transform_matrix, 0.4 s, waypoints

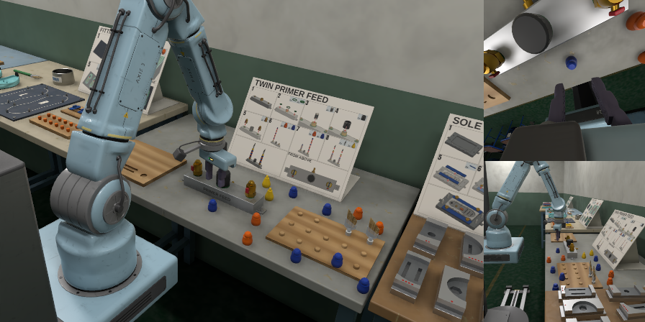R 429 -9 103, 0 0 -100, -22 -98 0, 38. Base. Camera -342 -562 662, 76 45 -47, 54 -84 7
matrix: 0.976 -0.219 0.005 0.429 -0.219 -0.976 -0.002 -0.009 0.005 0.001 -1.000 0.103; gripper: 0.038
base: 0.000 0.000 0.000

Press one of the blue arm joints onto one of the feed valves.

matrix: 1.000 -0.021 0.004 0.423 -0.021 -1.000 -0.001 -0.007 0.004 0.001 -1.000 0.093
